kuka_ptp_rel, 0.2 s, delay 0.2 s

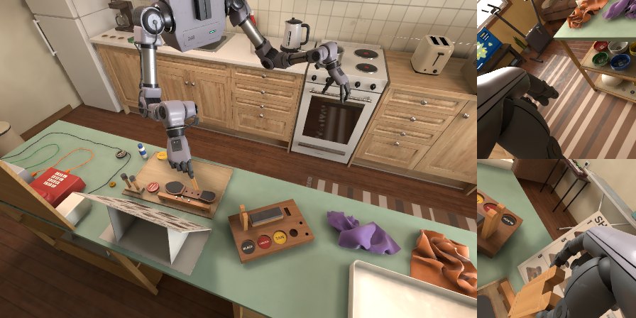R joints 8 21 111 3 -86 33, 497 -413 244, 0 1 -100, 88 -48 0, 36, tips 15 11 124, 23 80 126, 5 44 66, -12 42 59, -27 39 54. L joints 24 25 91 25 -78 0, 592 425 256, 0 0 -100, -100 0 0, 96, tips 15 12 123, 26 -105 124, 5 -106 125, -16 -106 122, -40 -102 103. Torso joints 757. Base. Camera 1052 -650 892, -52 46 -72, 67 74 -1

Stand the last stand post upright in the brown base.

R: PTP_REL {A1 5.45, A2 -0.36, A3 -6.21, A4 -3.45, A5 -1.35, A6 4.16}
R: GRIP(21.1)
